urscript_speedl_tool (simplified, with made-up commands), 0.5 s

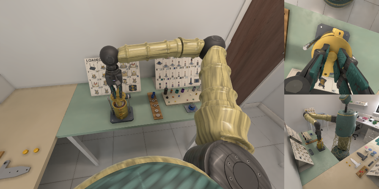R -145 455 479, 0 100 0, -99 0 -15, 21. Base. Head -33 44. Camera 1448, 0 70 72, 100 0 0

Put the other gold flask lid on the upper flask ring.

speedl(in_tool([0.000, 0.000, 0.080, 0.00, 0.00, 0.00]), a=5)
rq_move(255)
set_base([0.000, 0.000, 0.000])
set_head([0.00, 0.00])
